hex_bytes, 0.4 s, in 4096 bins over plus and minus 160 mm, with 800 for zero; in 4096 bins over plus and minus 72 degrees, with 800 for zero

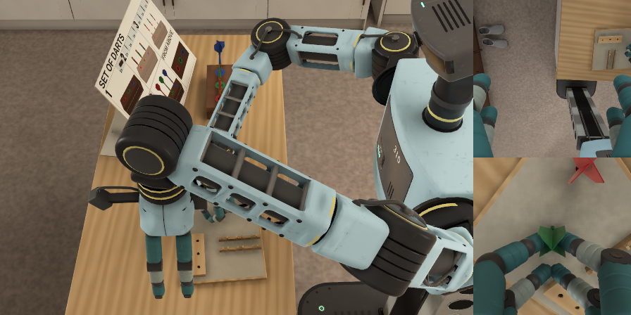R -63 1148 765, 0 100 1, 76 1 -65, 5, tips 18 -10 131, 19 11 131, -19 5 131, -19 -8 131. L -90 669 394, 0 100 0, -3 0 100, 112, tips 19 66 131, 19 -66 131, -19 -66 131, -19 66 131. Base. Camera 1194, -1 78 63, 100 1 0

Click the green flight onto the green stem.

8247D65FE800800800FFF80080080080080080080080080080080F7FD800800800800800800000800800800800800800800800800800800800800800800
